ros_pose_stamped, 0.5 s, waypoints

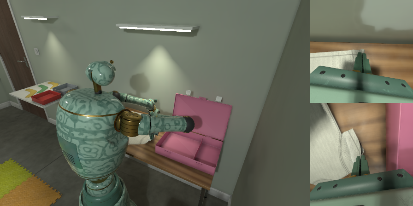R 405 -127 42, 12 12 -99, 21 -97 -9, 2. L 688 32 40, 56 4 -83, -5 -100 -8, 1. Base. Camera -411 -732 877, 72 51 -47, 58 -81 1
right_pose: {position: {x: 0.4049, y: -0.1269, z: 0.0422}, orientation: {x: -0.991, y: -0.102, z: -0.067, w: 0.051}}
right_gripper: {position: 0.0021}
left_pose: {position: {x: 0.6881, y: 0.0317, z: 0.0405}, orientation: {x: -0.956, y: 0.037, z: -0.289, w: 0.032}}
left_gripper: {position: 0.0014}
base: {forward: 0.0000, left: 0.0000, turn_left: 0.000}

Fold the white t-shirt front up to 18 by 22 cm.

right_pose: {position: {x: 0.4031, y: -0.1164, z: 0.0544}, orientation: {x: -0.991, y: -0.101, z: -0.067, w: 0.056}}
right_gripper: {position: 0.0002}
left_pose: {position: {x: 0.6891, y: 0.0334, z: 0.0428}, orientation: {x: -0.957, y: 0.031, z: -0.288, w: 0.035}}
left_gripper: {position: 0.0000}
base: {forward: 0.0000, left: -0.0001, turn_left: 0.000}
